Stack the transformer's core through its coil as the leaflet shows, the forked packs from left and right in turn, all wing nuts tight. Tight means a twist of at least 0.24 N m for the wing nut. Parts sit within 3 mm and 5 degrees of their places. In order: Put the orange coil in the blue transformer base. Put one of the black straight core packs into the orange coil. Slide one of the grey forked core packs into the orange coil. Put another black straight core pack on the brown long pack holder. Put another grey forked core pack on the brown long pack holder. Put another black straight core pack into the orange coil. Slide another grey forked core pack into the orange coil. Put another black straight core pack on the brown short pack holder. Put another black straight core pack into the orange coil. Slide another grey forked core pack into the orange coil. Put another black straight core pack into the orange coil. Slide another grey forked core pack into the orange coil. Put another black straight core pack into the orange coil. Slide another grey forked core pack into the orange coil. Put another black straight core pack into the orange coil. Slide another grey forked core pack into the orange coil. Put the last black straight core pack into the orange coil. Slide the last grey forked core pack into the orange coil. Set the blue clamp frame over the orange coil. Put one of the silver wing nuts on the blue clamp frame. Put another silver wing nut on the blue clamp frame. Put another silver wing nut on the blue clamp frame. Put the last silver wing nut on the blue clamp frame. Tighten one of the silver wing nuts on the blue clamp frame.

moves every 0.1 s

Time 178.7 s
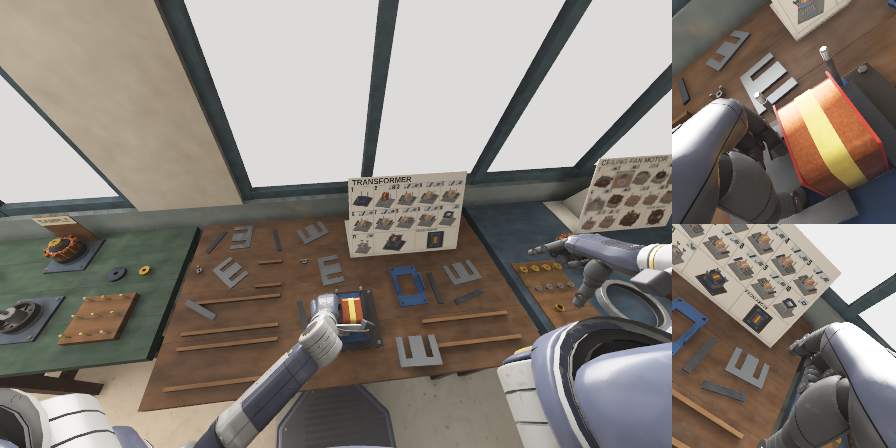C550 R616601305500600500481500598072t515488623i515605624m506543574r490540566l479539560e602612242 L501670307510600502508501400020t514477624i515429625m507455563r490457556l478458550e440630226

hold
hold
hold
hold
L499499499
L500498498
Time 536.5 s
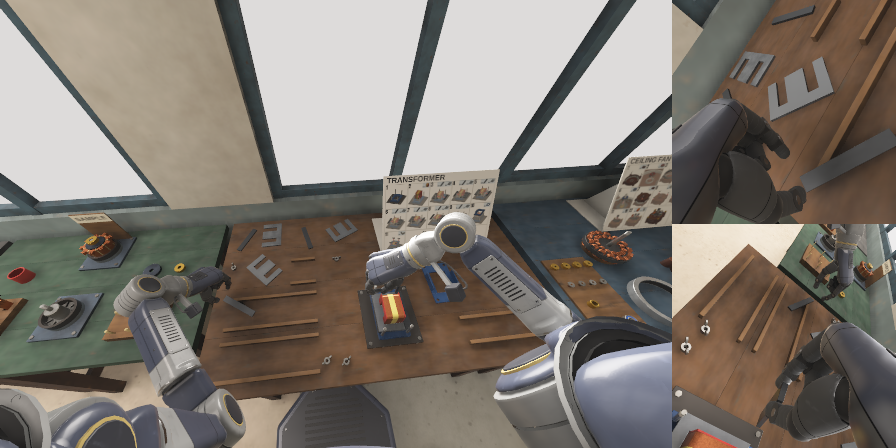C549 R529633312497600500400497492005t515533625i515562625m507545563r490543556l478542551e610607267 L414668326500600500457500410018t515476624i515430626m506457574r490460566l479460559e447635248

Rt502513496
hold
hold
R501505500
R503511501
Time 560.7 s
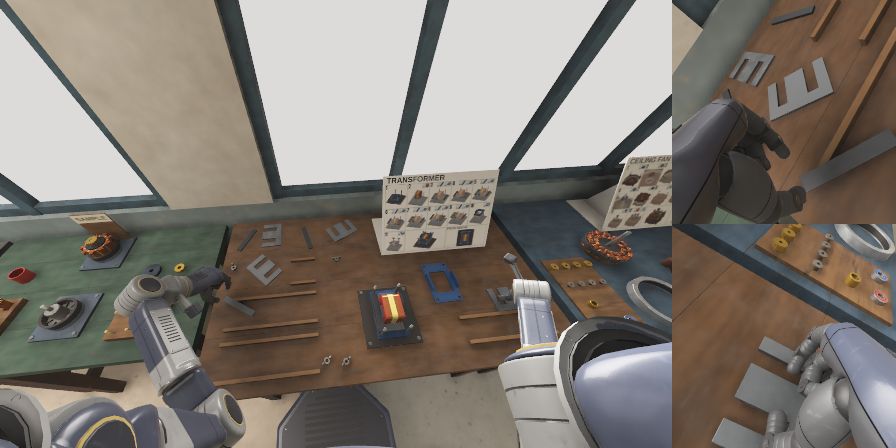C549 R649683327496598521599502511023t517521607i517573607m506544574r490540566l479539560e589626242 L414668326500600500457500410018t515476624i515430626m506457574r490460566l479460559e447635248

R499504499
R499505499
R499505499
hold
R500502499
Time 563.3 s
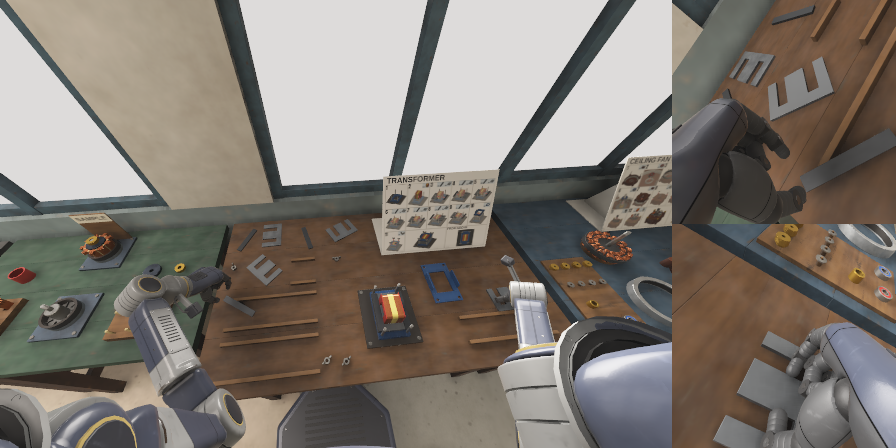C549 R649686327496598521599501511020t517522607i517570608m506544571r490540562l479539556e589626243 L414668326500600500457500410018t515476624i515430626m506457574r490460566l479460559e447635248

Rm500500497l501501498
Rm500500497r500500497l500500498
R500499500
R500495500t500510497m500500497r500501497l500500498
R500490499500500500500
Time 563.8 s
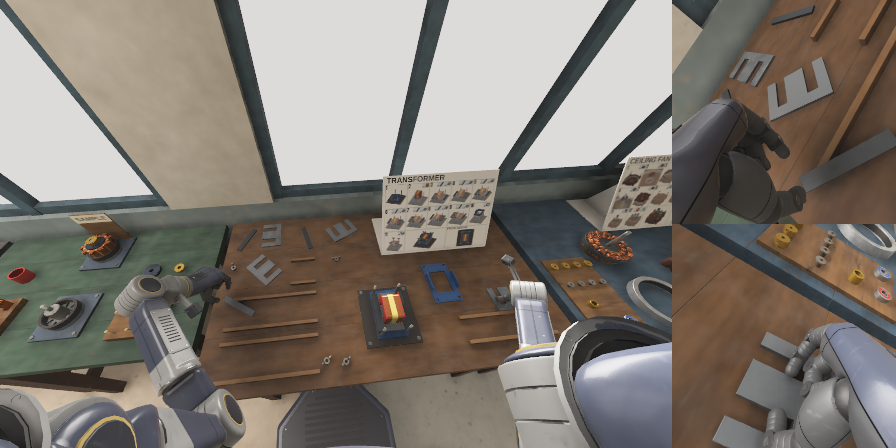C549 R649685327496598521599501511020t517522607i518570608m506544566r490541558l479540553e589626243 L414668326500600500457500410018t515476624i515430626m506457574r490460566l479460559e447635248

R500485496m500500497r500501498l500501498
R500487491
R501492485
R502496480500501500500m500501498r499501499l500501499
R503498479
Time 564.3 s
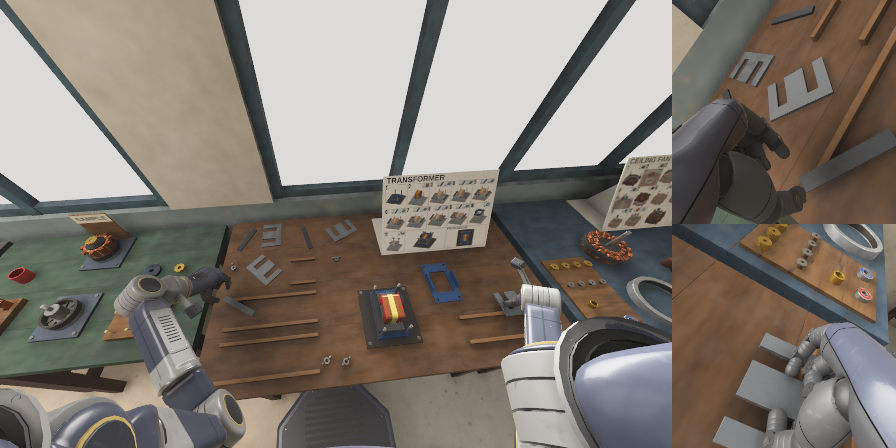C549 R650680320496598521599502510020t517522607i518570608m506545563r490542557l479541551e586627238 L414668326500600500457500410018t515476624i515430626m506457574r490460566l479460559e447635248

R502499479500501500500
R501499479
R501498479
R501499479500501500500
R501501481
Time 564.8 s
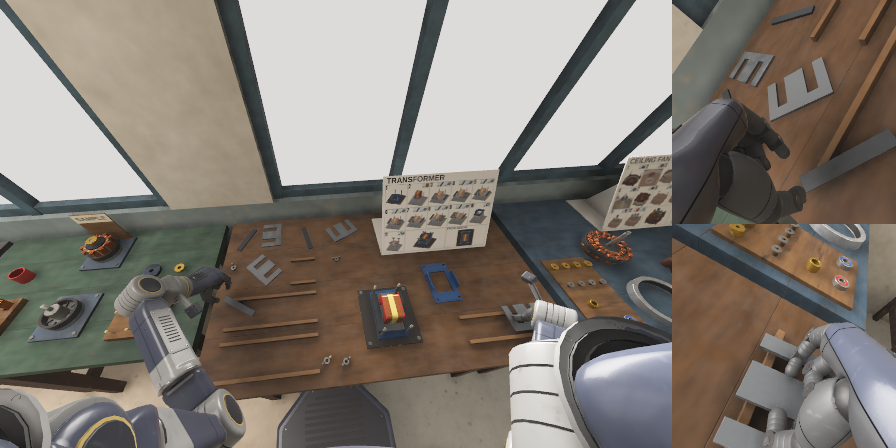C549 R650680309497598521600501509020t517523607i518570608m506545562r490542556l478541551e579629233 L414668326500600500457500410018t515476624i515430626m506457574r490460566l479460559e447635248

R501504486
R500506491
R499507496
R499506498
hold
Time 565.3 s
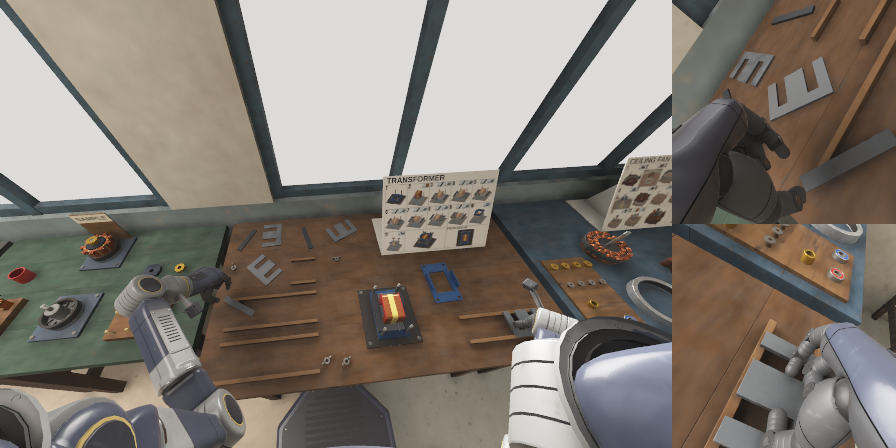C549 R651682306497598521600501509020t517522607i518570608m506545562r490542556l478541551e576629231 L414668326500600500457500410018t515476624i515430626m506457574r490460566l479460559e447635248

hold
hold
R500500499500500500500
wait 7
Rt501507498i500493498r500501499
Rt500502499i500498499r500501500
Rt500499500i500501500r500499500
Rt500498500i500502500r500499500
Rt500498500
Ri500502500m500499503r500499502l500499501
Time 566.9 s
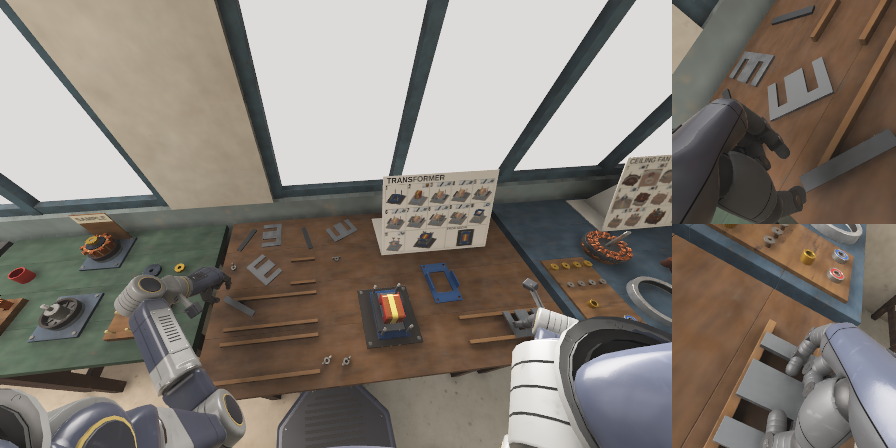C549 R651682306497598521600501509023t517521607i517572608m506545562r490542556l478541551e576629231 L414668326500600500457500410018t515476624i515430626m506457574r490460566l479460559e447635248

Rm500498507r500499506l500498505
Ri499501500m500499508l500499504
Rm500499507
Rm500500505r500500502l501500502
Rr500500502
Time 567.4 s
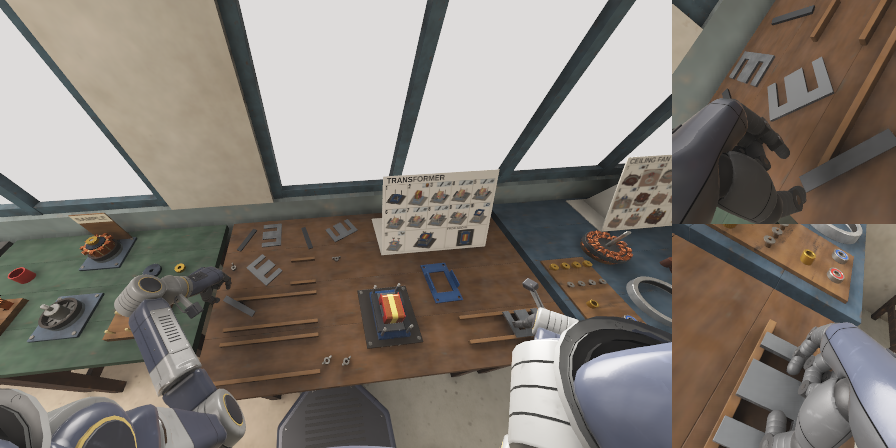C549 R651682306497598521600501509023t517520607i516573608m506543572r490541562l478540555e576629231 L414668326500600500457500410018t515476624i515430626m506457574r490460566l479460559e447635248

R499500499m500501502r500500502l500500502
R499497499r500500502l500500502
R499492499m500500501r500500502
R499485498r500500502l500500502
R499481497499500500500
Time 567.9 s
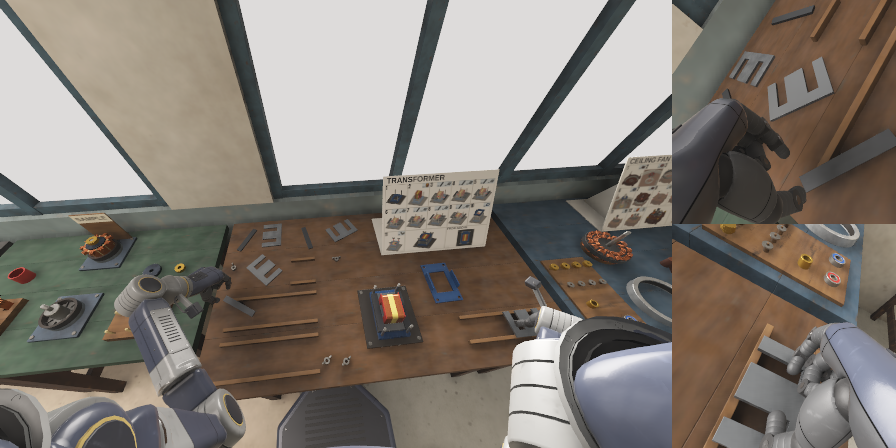C549 R651678306497598521600501509023t517520607i516573608m506543574r490540565l478539558e576629231 L414668326500600500457500410018t515476624i515430626m506457574r490460566l479460559e447635248

R499484496
R499490497499500501500
hold
R500499500
hold
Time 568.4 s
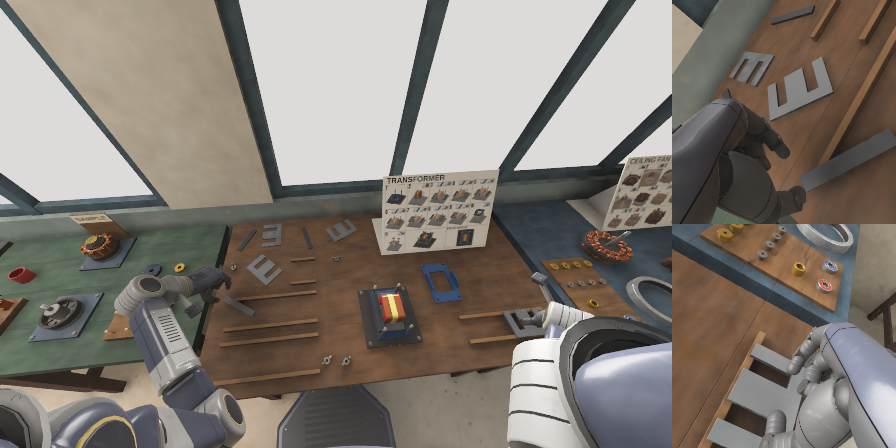C549 R650673305496598520600502509023t517520607i516573608m506543574r490541566l478540559e578628230 L414668326500600500457500410018t515476624i515430626m506457574r490460566l479460559e447635248

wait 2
Rt500499503i499503505
Rt501491512i498513514
Rt501479517i499525516
Rt500472512i500527509
Rt500477504
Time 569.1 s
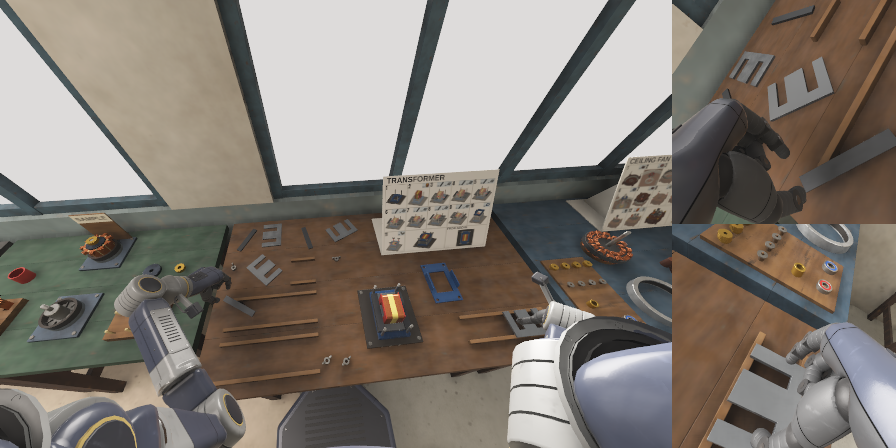C549 R650673305496598520600502509056t518500624i515599625m506543574r490541566l478540559e578628230 L414668326500600500457500410018t515476624i515430626m506457574r490460566l479460559e447635248

Rt498489500
Rt497495499
hold
R500501499t499507501i500496501
R500502499500500499500t500513501i500489501
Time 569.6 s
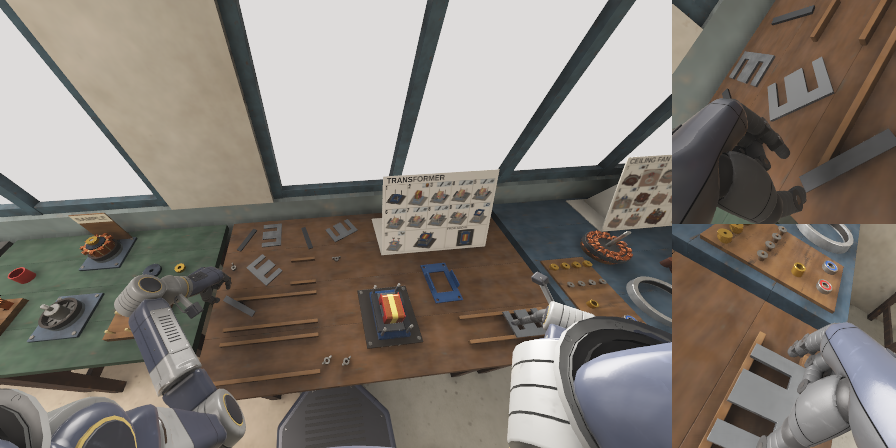C549 R650673305496598520600502509067t515491624i515602625m506543574r490541566l478540559e578628230 L414668326500600500457500410018t515476624i515430626m506457574r490460566l479460559e447635248

R500504500t500514501i500488501
R500506500500500498500i500487500
R500506499t500504499i500487500
R500505499499500498500t500503498i500487500
R500504499t500509499i500487500
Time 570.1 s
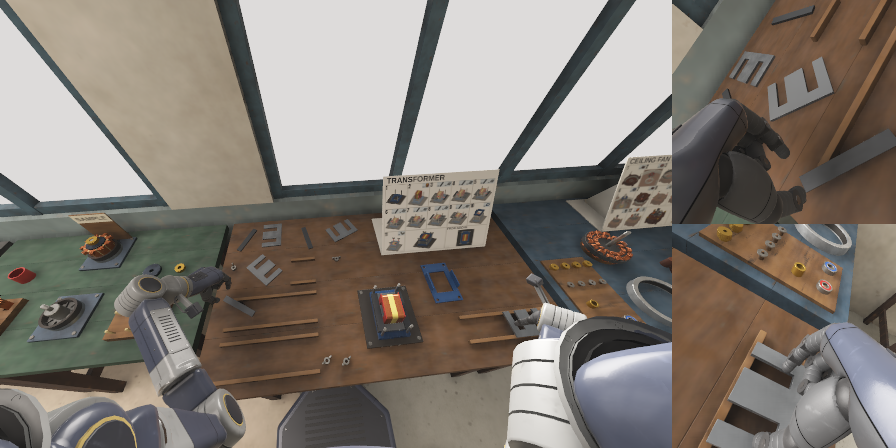C549 R651676306500598519600499509042t515505624i515581625m506543574r490541566l478540559e576629230 L414668326500600500457500410018t515476624i515430626m506457574r490460566l479460559e447635248

Rt500511500i500495500
Rt500512500i500495500
Rt500501500
Rt500504500i500491499m500500498r500500498l501500499
Rt500503500i500499500m500501500r500499500l501499500
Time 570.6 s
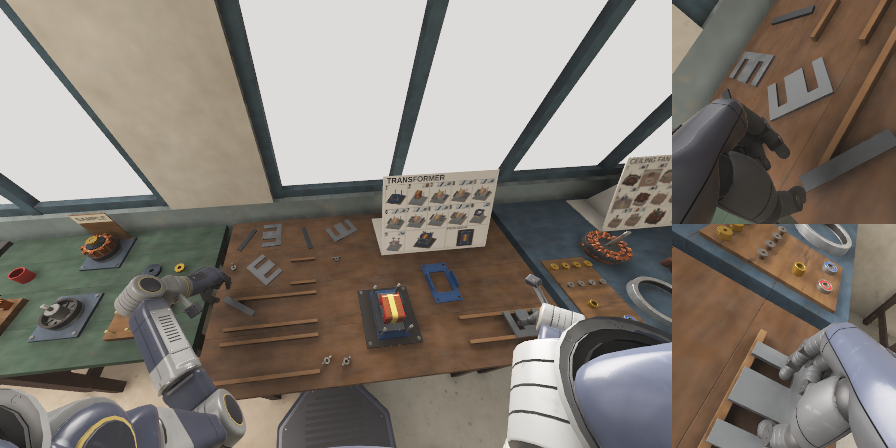C549 R651676306500598519600499509027t515515624i515571625m506543573r490540565l479540559e576629230 L414668326500600500457500410018t515476624i515430626m506457574r490460566l479460559e447635248

Rm500500501
Ri500500501m500500501r500500501
Rt500502500i500501500
Rt500501500
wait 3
R500501499
R500503499
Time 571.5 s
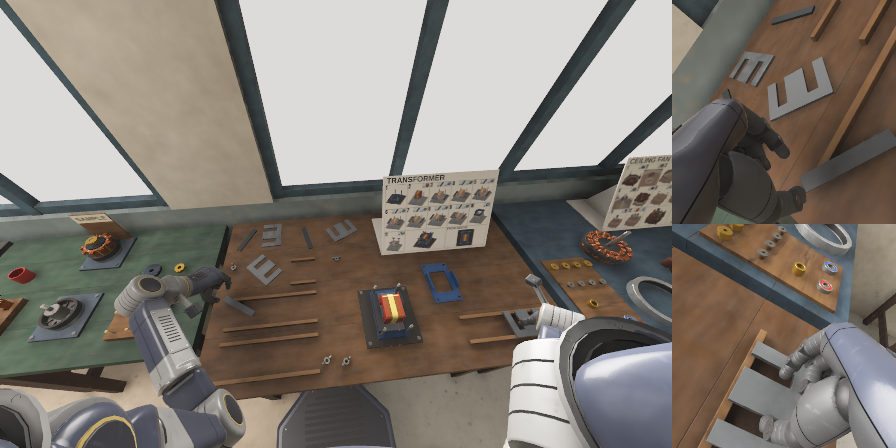C549 R651676306500598519600499509024t515519624i515574625m506543574r490540566l479539559e576629230 L414668326500600500457500410018t515476624i515430626m506457574r490460566l479460559e447635248

R500504499
R499504500
R499504500501499500500
R499504499
R500504498
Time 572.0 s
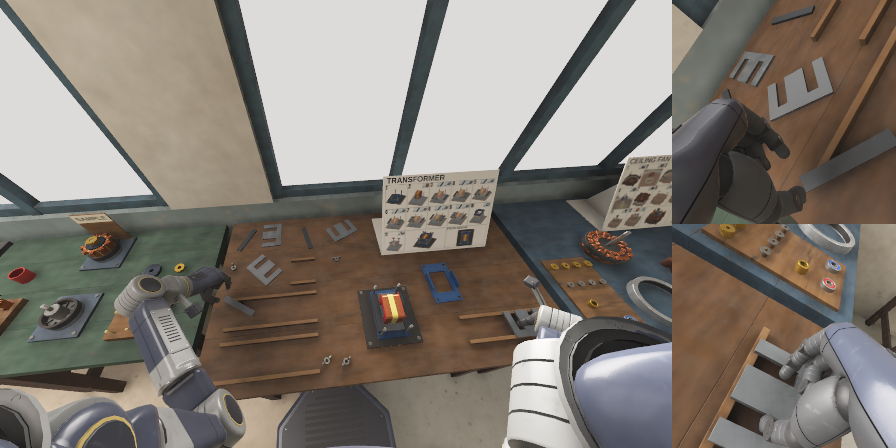C549 R651678306499598519600499510024t515519624i515574625m506543574r490540566l479539559e576629230 L414668326500600500457500410018t515476624i515430626m506457574r490460566l479460559e447635248

R500504499
R500504499
R500504499
R500504499
hold
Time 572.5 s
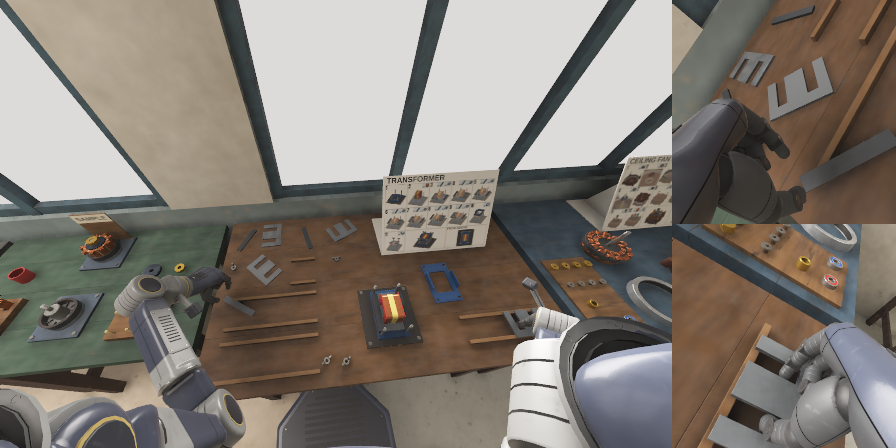C549 R651680306499598519600499510024t515519624i515574625m506543574r490540566l479539559e575629231 L414668326500600500457500410018t515476624i515430626m506457574r490460566l479460559e447635248

hold
R499501499
R499502499
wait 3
Rt500505500i500496500
hold
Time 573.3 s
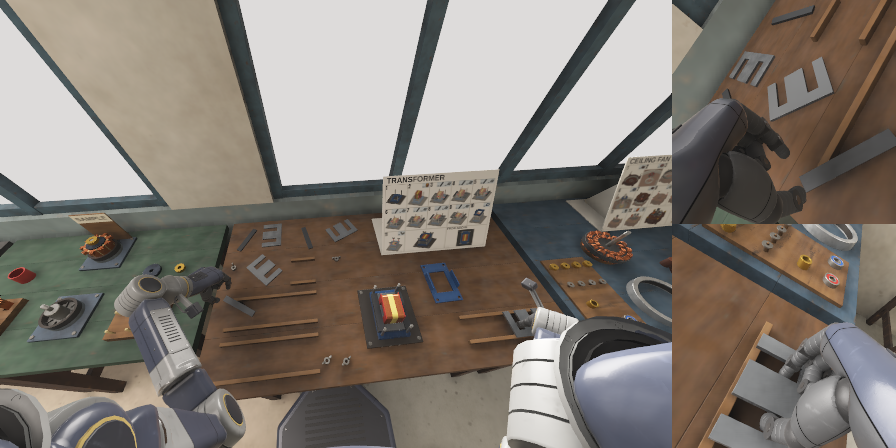C549 R651680306499598519600499510021t515522624i515573625m506543574r490540566l479539559e575630231 L414668326500600500457500410018t515476624i515430626m506457574r490460566l479460559e447635248

Ri500496500
hold
Rt500509498i501491498m500500498r500500498l500501498
Rt501515496i502485496m500500497r500500497l500500497
Rt501516496i502484496m500500497
Rt501517496i502484496m500500497r500500497l501500498
Rm500500497r500500497l501501498
Rm500500497l501501498
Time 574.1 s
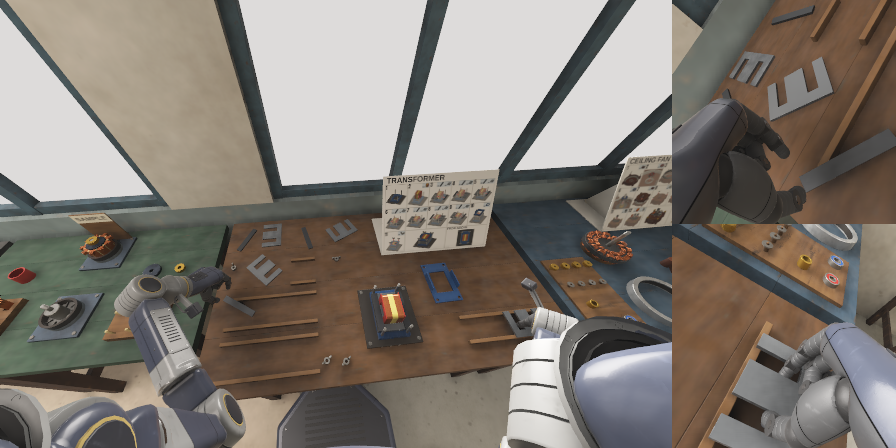C549 R651680306499598519600499510019t515523624i515571625m506544570r490540562l479539555e575630231 L414668326500600500457500410018t515476624i515430626m506457574r490460566l479460559e447635248

Rm500500497r500500497l500500498
R500499499
R500498499m500500497r500501497l500500498
R500495499
R500491499m500500497r500501498
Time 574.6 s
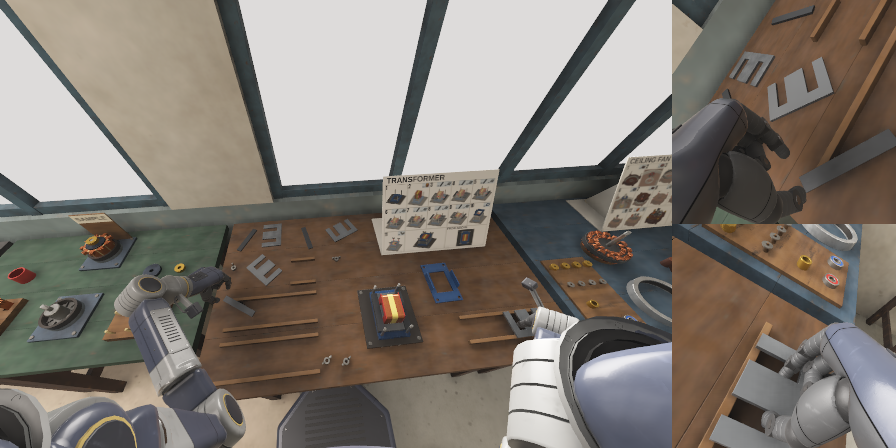C549 R651680306499598519600499510019t515523624i516571625m506544565r490541558l479540552e575629231 L414668326500600500457500410018t515476624i515430626m506457574r490460566l479460559e447635248

R500492499m500501498r500501498l500501499
R500495499
hold
Rt502517496m500501499r499501499l500501499
R499499499
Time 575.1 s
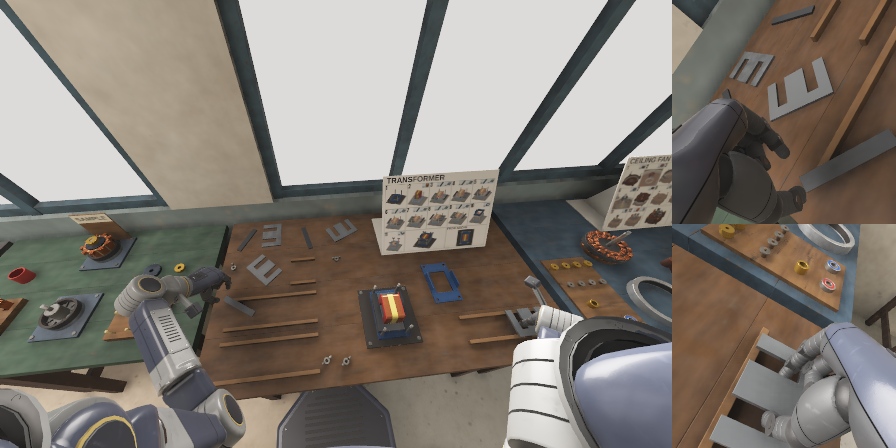C549 R651677306499598519600499510019t515523624i516571625m506545563r490542556l478541551e576629230 L414668326500600500457500410018t515476624i515430626m506457574r490460566l479460559e447635248

R496498500500498500500
R491496500500495500500
R485494501500491500500
R480492502500487500500
R478490503500485500500
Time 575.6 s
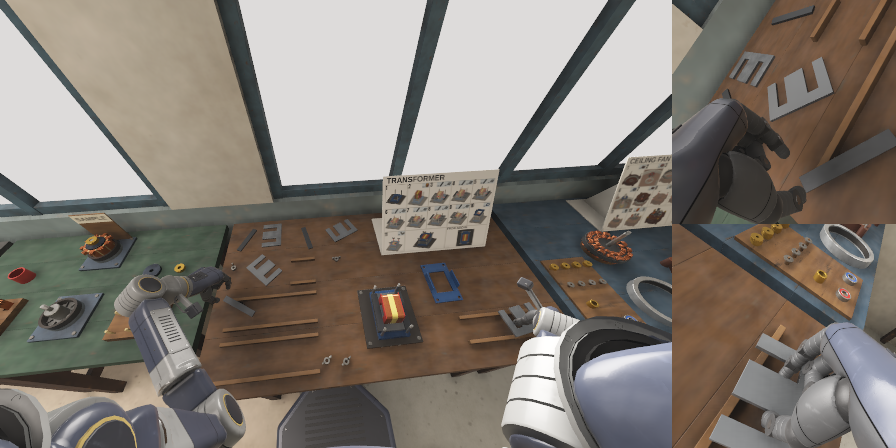C549 R644675307496598519597499526020t515523624i516571625m506545562r489542556l478541551e573629227 L414668326500600500457500410018t515476624i515430626m506457574r490460566l479460559e447635248

R479490502500484500500
R479493502500484500500
R479496502500485501500
R478498502500485501500
R478499501500485500500
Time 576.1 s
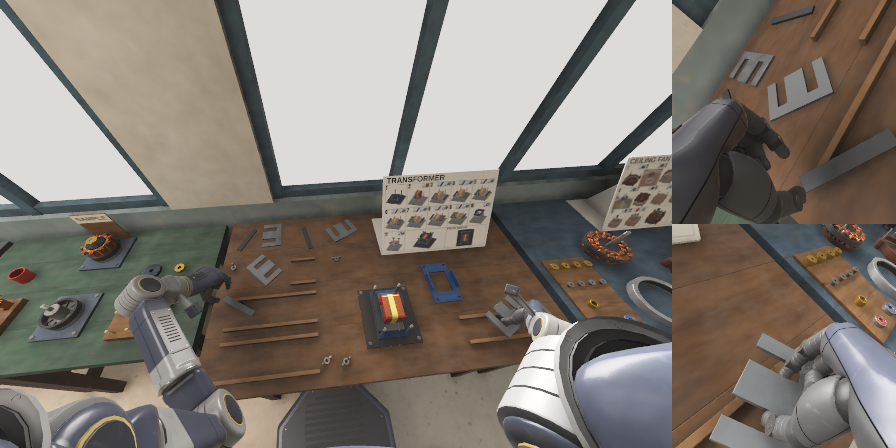C549 R632672309491598516585499553020t515523624i516571625m506545562r489542556l478541551e574626219 L414668326500600500457500410018t515476624i515430626m506457574r490460566l479460559e447635248

R478499502501484500500
R478498502501484501500
R478498502500485501500
R479498502500485500500
R479499502500485500500
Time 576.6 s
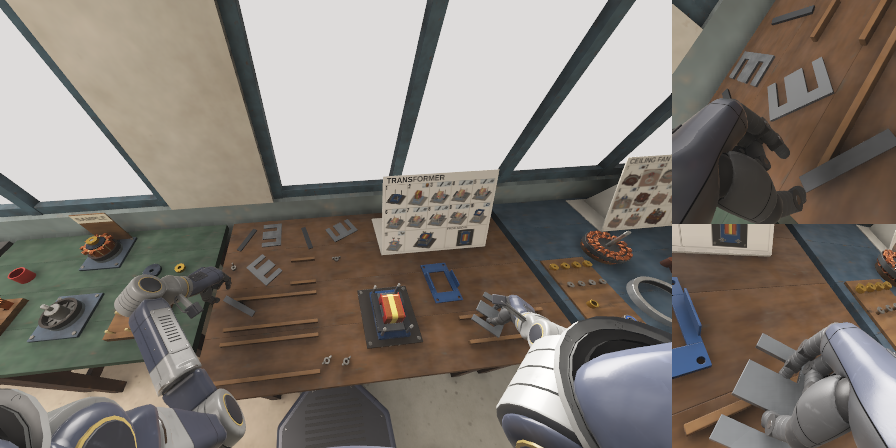C549 R620671310487598513566499575020t515524624i516571625m506545562r489542556l478541551e579619211 L414668326500600500457500410018t515476624i515430626m506457574r490460566l479460559e447635248

R479498502500485500500
R479498502500485500500
R479499501501485501500
R478499502501484501500
R479499503500484500500t503517496r500501500
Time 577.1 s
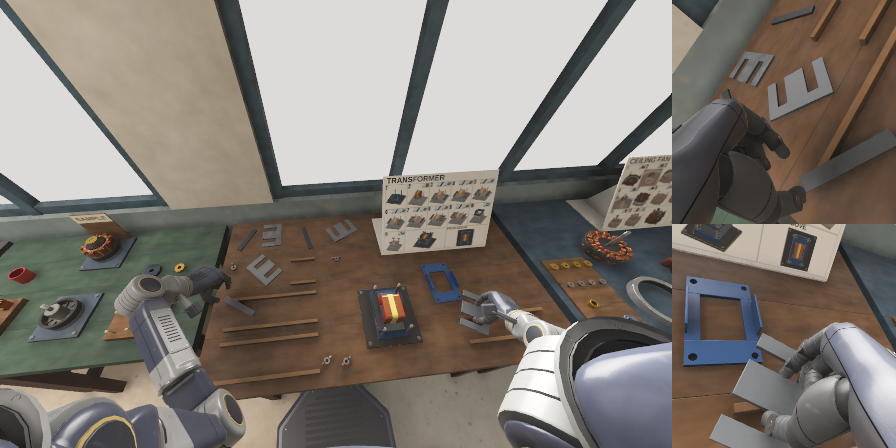C549 R608671312483598509541499591020t515524624i516571625m506545562r489542556l478541551e587612208 L414668326500600500457500410018t515476624i515430626m506457574r490460566l479460559e447635248

R479499503500485500500
R478499503500485500500
R477499504500485500500
R478499503500486500500e517490505
R477498503501488500500
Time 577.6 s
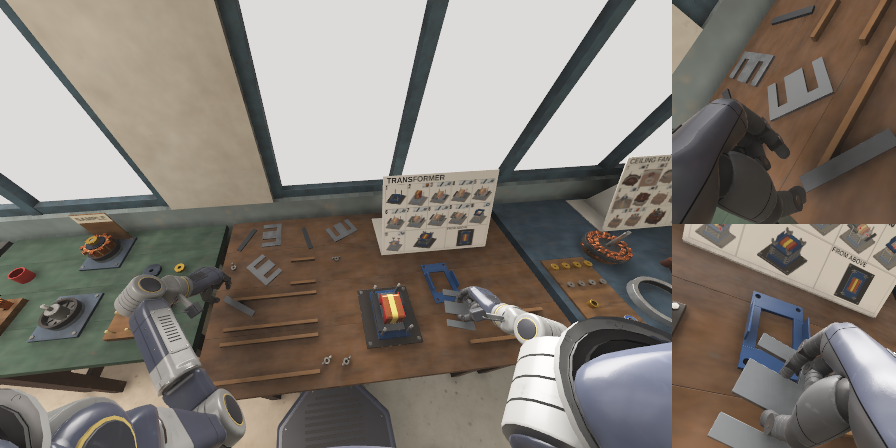C549 R596670314482598504514499599020t516524624i516571625m506545562r490543556l478541551e596607209 L414668326500600500457500410018t515476624i515430626m506457574r490460566l479460559e447635248

R474498504501490500500
R471499505500491501500
R471499505500492500500
R472499504500492500500
R472500504500492500500
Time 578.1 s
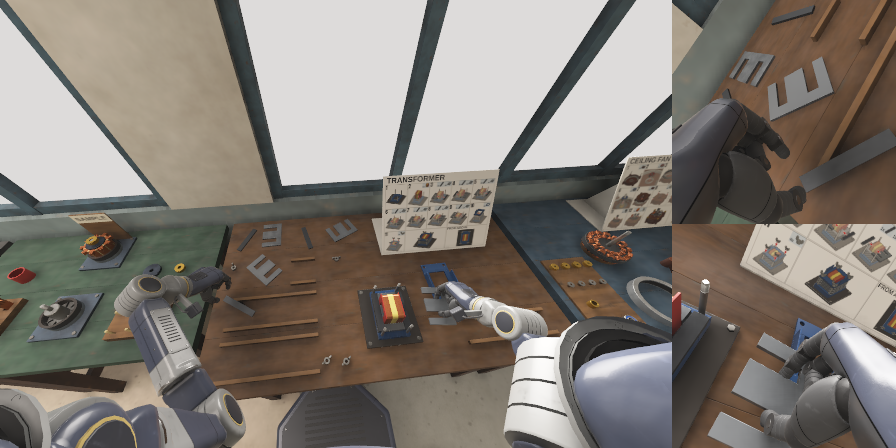C549 R581670317481598501498499600020t516524624i516571625m506545562r490543556l478541551e597609213 L414668326500600500457500410018t515476624i515430626m506457574r490460566l479460559e447635248

R473500502501494500500
R474499500501497500500
R479499499
R484500498
R491500498
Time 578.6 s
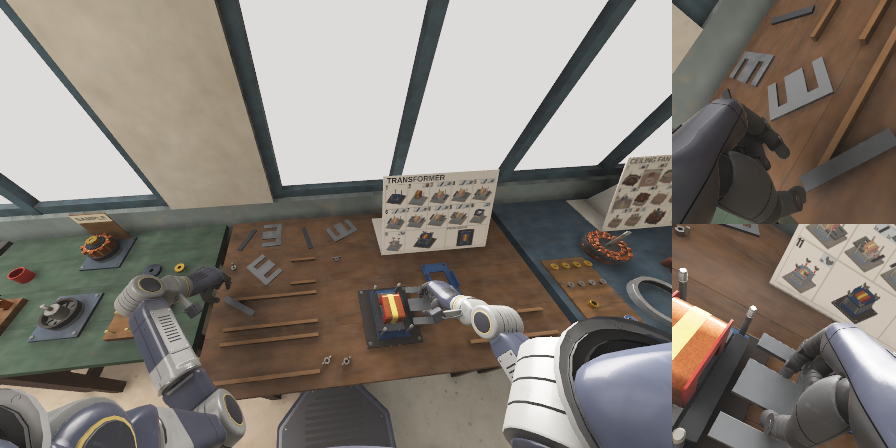C549 R569670317481598501493498600020t516524624i516571625m506545562r490543556l478541551e594613214 L414668326500600500457500410018t515476624i515430626m506457574r490460566l479460559e447635248

hold
hold
R500500499
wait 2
R499500499500499500500
Rt500516496
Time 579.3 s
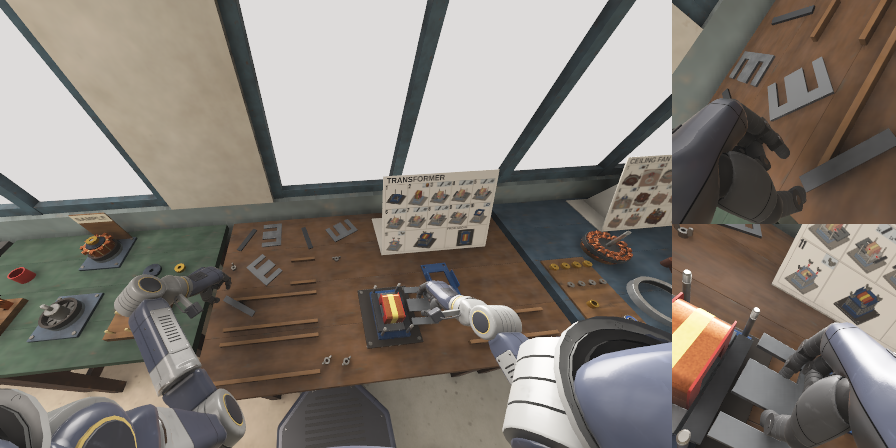C549 R569670317481598500493498600020t516524624i516571625m506545562r490543556l478541551e593613214 L414668326500600500457500410018t515476624i515430626m506457574r490460566l479460559e447635248

R499501498500498500500
R498501498500498500500
R497500498500498500500
R496500498500498500500
R496500498
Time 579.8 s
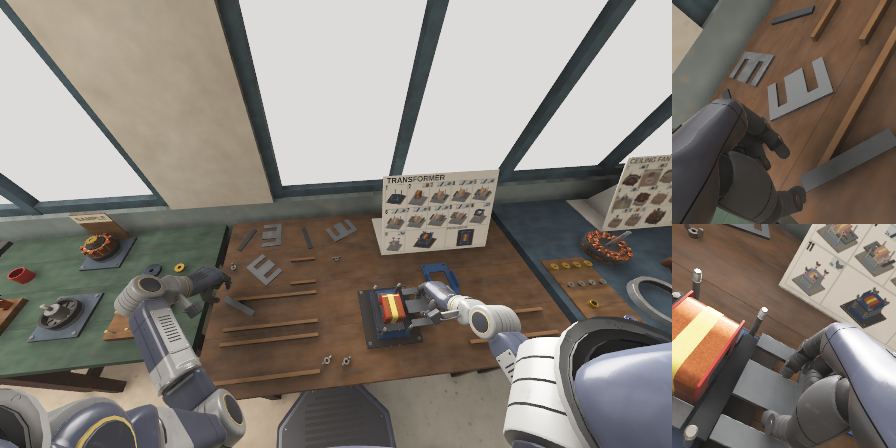C549 R568671317481598499489499599019t515524624i516571625m506545562r490543556l478541551e594612215 L414668326500600500457500410018t515476624i515430626m506457574r490460566l479460559e447635248

R495500498500499500500
R494500499
R494499499
R494499499
R494500498
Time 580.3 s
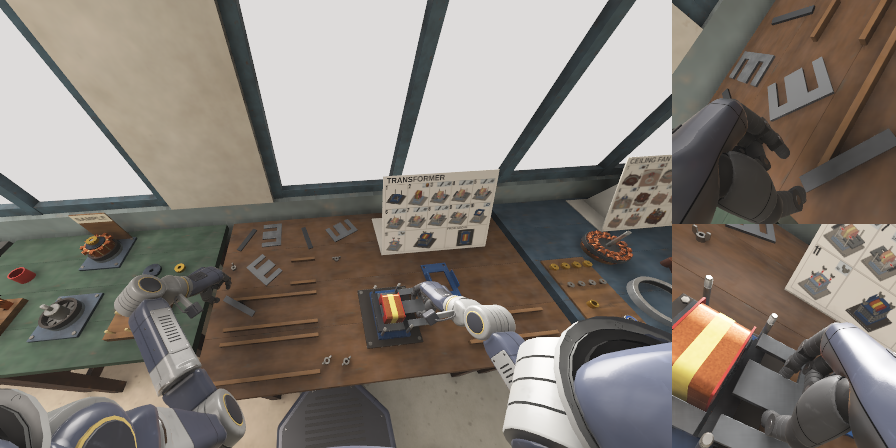C549 R565670316481598499489499599019t515524624i516571625m506545562r490543556l478541551e593613215 L414668326500600500457500410018t515476624i515430626m506457574r490460566l479460559e447635248

R494500498
R495500499
R495500498
R495500498
R494500498
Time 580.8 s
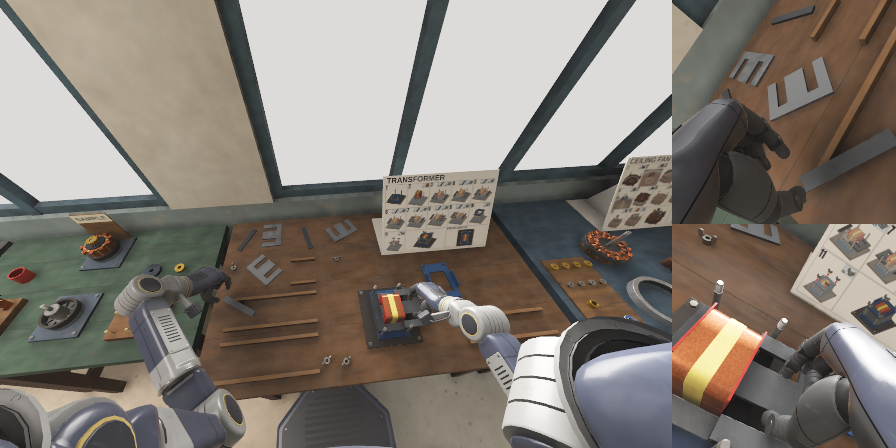C549 R562671316481598499488499599019t515524624i516571625m506545562r490543556l478541551e592614215 L414668326500600500457500410018t515476624i515430626m506457574r490460566l479460559e447635248

R494500498
R495500498t502516496
R495499499e500500501
R494499499e500500501
R494499499e499501500
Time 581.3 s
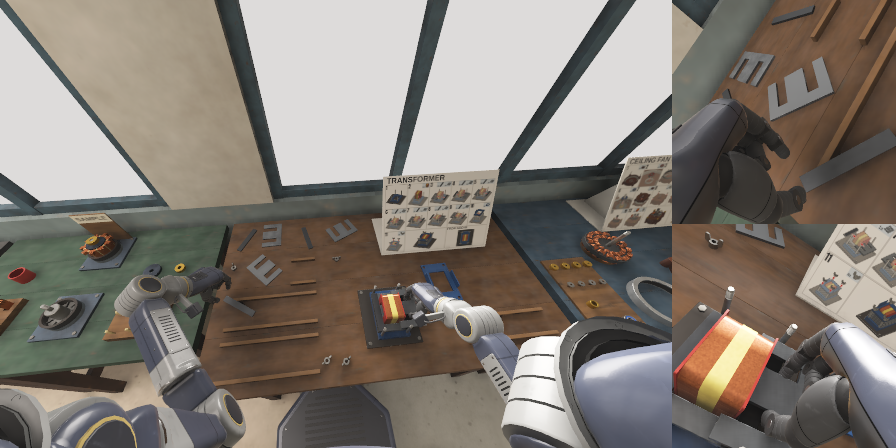C549 R559671316481598499488499599020t515524624i516571625m506545562r490543556l478541551e591615215 L414668326500600500457500410018t515476624i515430626m506457574r490460566l479460559e447635248

R495500498e498502500
R495500498e498502500
R495500499e497502500
R495499499e497501500
R496499498e498501500
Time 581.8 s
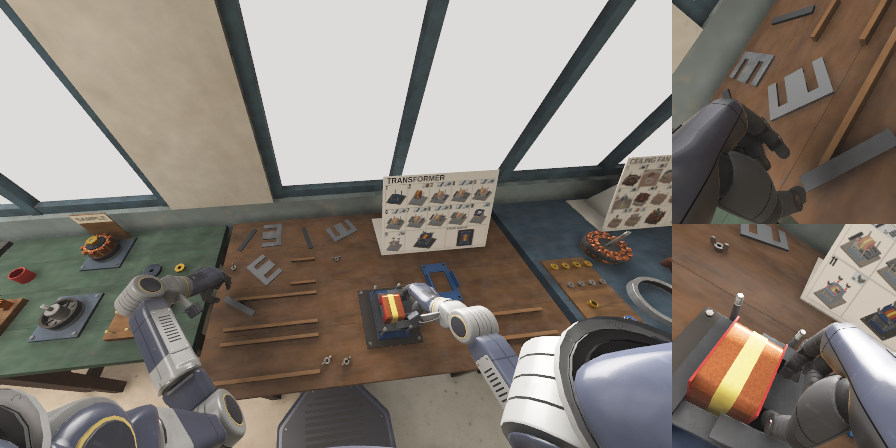C549 R556670315481598499488499599020t515524624i516571625m506545562r490543556l478541551e590616215 L414668326500600500457500410018t515476624i515430626m506457574r490460566l479460559e447635248

R497500498e499501500
R498500499e500501500
hold
R499500499
hold
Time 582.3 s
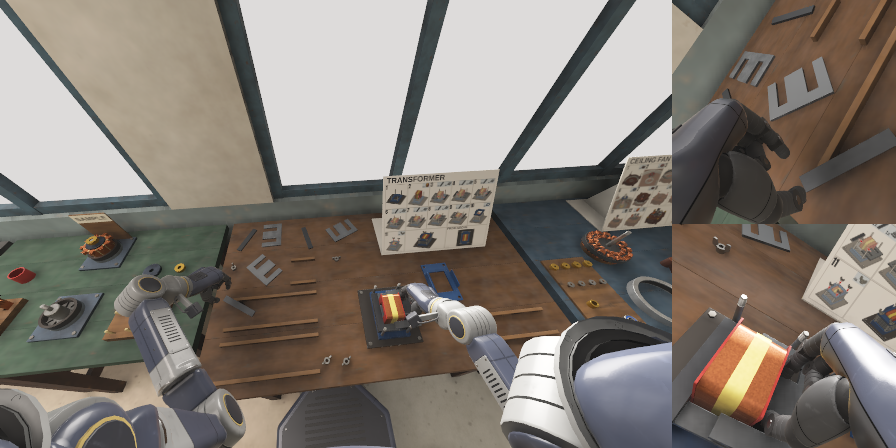C549 R555670315481598499488499599020t516524624i516571625m506545562r490543556l478541551e589616215 L414668326500600500457500410018t515476624i515430626m506457574r490460566l479460559e447635248

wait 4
R501500499
hold
hold
hold
Rt501508499i501492499
Rt499500500i500499500
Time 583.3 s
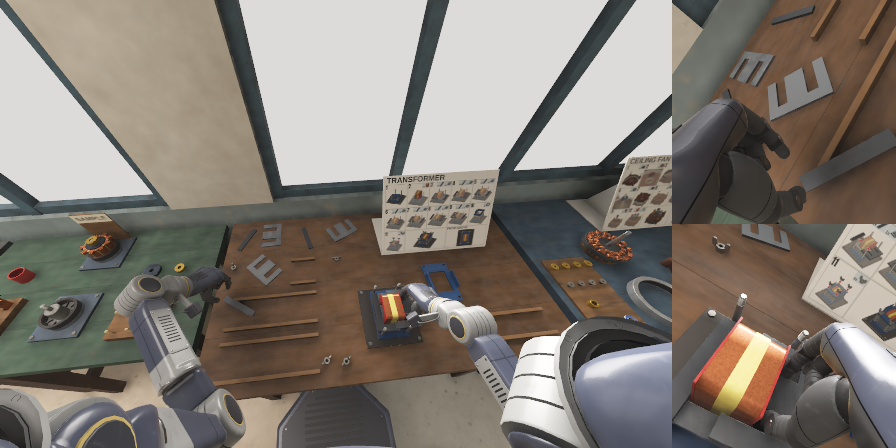C549 R555671315481598499488499599020t516523624i516571625m506545562r490543556l478541551e589616215 L414668326500600500457500410018t515476624i515430626m506457574r490460566l479460559e447635248

Rt500498500i500501500
Ri500502500
R500501499t500498500i500502500m500500501
Rt500498500i500501500m500499505r500500503l500499501
Rm500499506r500499504l500498505
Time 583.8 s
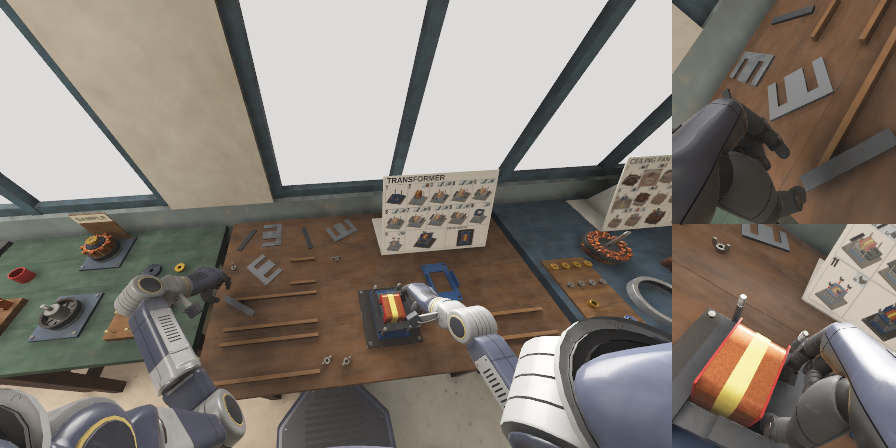C549 R555670315481598499488499599023t515521624i515573625m506545564r490543557l478541551e589616215 L414668326500600500457500410018t515476624i515430626m506457574r490460566l479460559e447635248

Rm500500506r501496505l500499504
Rm500500506r500498505l500500505
Ri500501500m500499505r500500504l501499504
Rm500499504r500501503l501499504
R500499499r500500502
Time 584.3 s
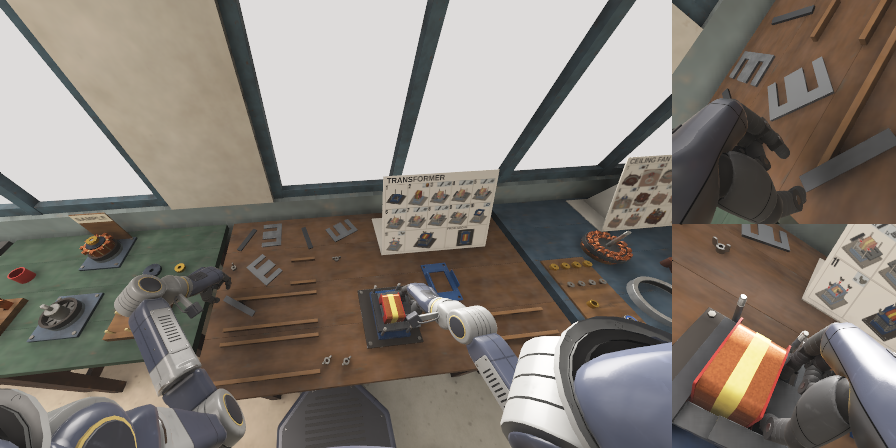C549 R555670315481598499488499599023t515520624i515574625m506543573r490541564l479539558e589616215 L414668326500600500457500410018t515476624i515430626m506457574r490460566l479460559e447635248

R500495499r500500502
R503494499500501499500
R508496501499502499500r500500501
R512498502
R514500502
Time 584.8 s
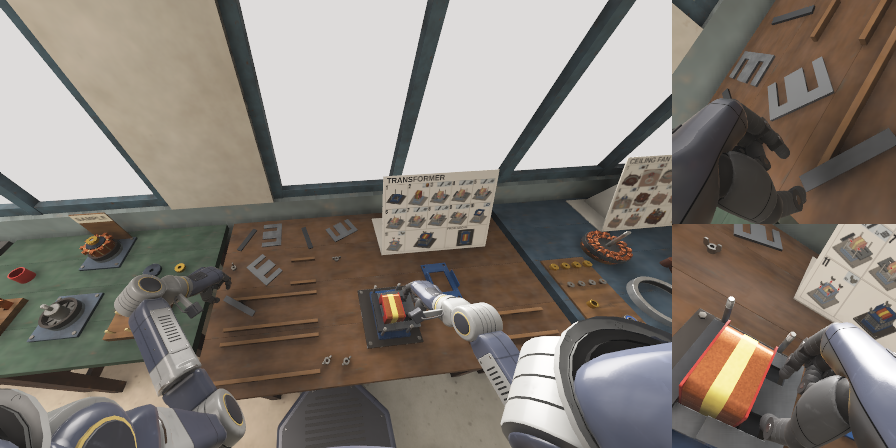C549 R558668316482598499490500600024t515520624i515574625m506543574r490541566l479539559e590616215 L414668326500600500457500410018t515476624i515430626m506457574r490460566l479460559e447635248

R516501501
R516501500
R514502499
R512505500e507494500
R509508500e506496501
